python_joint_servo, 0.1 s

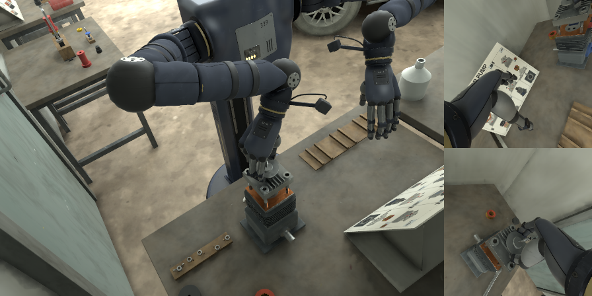R joints 119 33 -117 127 89 -104 152, 413 -201 263, -5 -4 -100, 40 -91 1, 32, tips 15 21 123, 23 73 125, 6 64 123, -10 43 56, -22 42 51. L joints 88 54 -86 132 64 -66 49, 440 108 252, 0 0 -100, -82 57 0, 96, tips 15 14 122, 21 -109 123, 4 -109 124, -13 -109 121, -28 -107 100. Torso joints 696. Base. Camera 830 -457 894, -63 25 -74, 52 84 -16
right.servo_j([2.074, 0.580, -2.037, 2.218, 1.560, -1.807, 2.645])
right.gripper.move(0.032)
right.move_thumb(0.015, 0.021, 0.123)
right.move_index(0.023, 0.073, 0.125)
right.move_middle(0.006, 0.064, 0.123)
right.move_ring(-0.010, 0.043, 0.056)
right.move_little(-0.022, 0.042, 0.051)
left.servo_j([1.542, 0.942, -1.499, 2.309, 1.125, -1.158, 0.847])
left.gripper.move(0.096)
left.move_thumb(0.015, 0.014, 0.122)
left.move_index(0.021, -0.109, 0.123)
left.move_middle(0.004, -0.109, 0.124)
left.move_ring(-0.013, -0.109, 0.121)
left.move_little(-0.028, -0.107, 0.100)
torso.move(0.696)
base.move(0.000, 0.000, 0.000)

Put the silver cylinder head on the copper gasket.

right.servo_j([2.075, 0.581, -2.036, 2.222, 1.560, -1.808, 2.648])
right.gripper.move(0.017)
right.move_thumb(0.018, 0.047, 0.116)
right.move_index(0.021, 0.055, 0.120)
right.move_middle(0.007, 0.064, 0.125)
right.move_ring(-0.011, 0.043, 0.055)
left.servo_j([1.542, 0.944, -1.499, 2.311, 1.124, -1.158, 0.848])
left.move_thumb(0.015, 0.015, 0.122)
left.move_index(0.021, -0.108, 0.123)
left.move_ring(-0.013, -0.110, 0.121)
left.move_little(-0.028, -0.107, 0.099)
